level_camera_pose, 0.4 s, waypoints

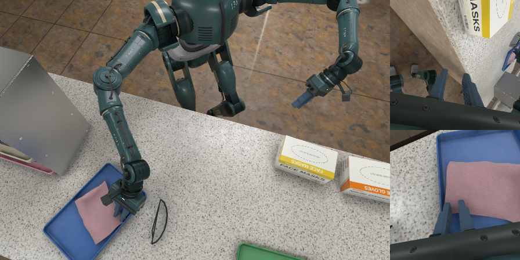R -263 869 120, -40 78 -48, -82 -7 56, 15. L 371 796 503, -59 75 -30, -67 -66 -34, 29. Camera 891, -1 89 45, 100 1 0
R434717280460578452418493556015 L593699376441575470433434466029

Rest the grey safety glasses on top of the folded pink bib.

R437708283462578451417495556035
